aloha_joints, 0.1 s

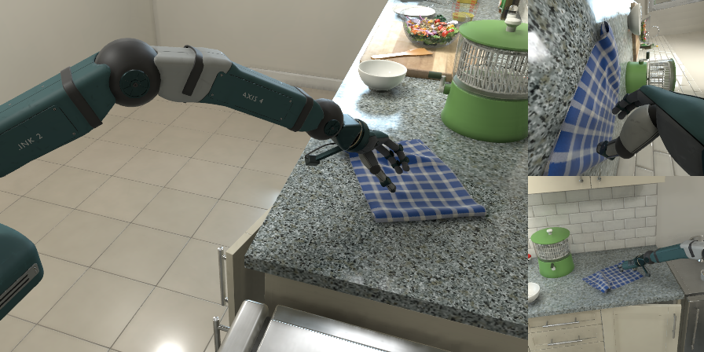R joints 48 59 60 5 -54, 587 -621 965, -5 -67 -74, 99 -14 6, 57, tips 15 11 124, 21 83 125, 4 83 125. Torso joints 631. Camera -310 -640 1523, 79 27 -55, 33 -94 1
[0.845, 1.021, 1.046, 0.095, -0.936, 0.59, 0.015, 0.011, 0.124, 0.021, 0.083, 0.125, 0.004, 0.083, 0.125, 0.631]

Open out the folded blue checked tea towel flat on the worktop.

[0.826, 1.028, 1.033, 0.101, -0.935, 0.46, 0.015, 0.017, 0.124, 0.021, 0.078, 0.125, 0.004, 0.073, 0.125, 0.631]
